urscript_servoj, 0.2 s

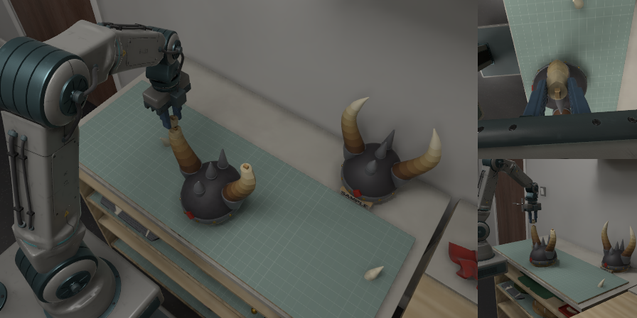R joints 10 13 26 113 -7 55 -71, 475 93 280, 0 0 -100, 100 0 0, 28. Torso joints 559. Base. Camera 9 -441 1042, 49 34 -80, 59 -80 2
servoj([0.1774, 0.2296, 0.4554, 1.9718, -0.1238, 0.9624, -1.2347])
rq_move(189)
set_torso([0.559])
set_base([0.000, 0.000, 0.0000])

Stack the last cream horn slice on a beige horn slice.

servoj([0.1778, 0.2296, 0.4555, 1.9729, -0.1232, 0.9606, -1.2356])
rq_move(212)
set_base([0.000, 0.000, -0.0003])
